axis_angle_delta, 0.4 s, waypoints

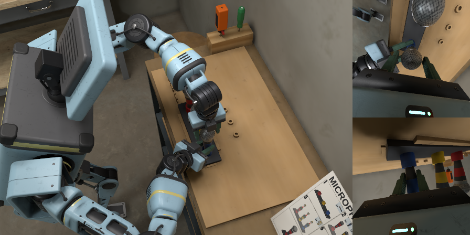R 539 -53 77, 67 58 -46, -66 76 -1, 27. L 539 -52 161, 1 1 -100, 98 22 1, 62. Base. Camera 430 -739 1291, 1 56 -83, 99 -11 -6

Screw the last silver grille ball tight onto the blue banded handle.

right position: 0.0 0.0 0.0; rotation: -0.30 -0.95 -0.11 0.2; gripper: 0.0
left position: 0.0 0.0 0.0; rotation: -0.10 -0.10 0.99 0.1; gripper: 3.9
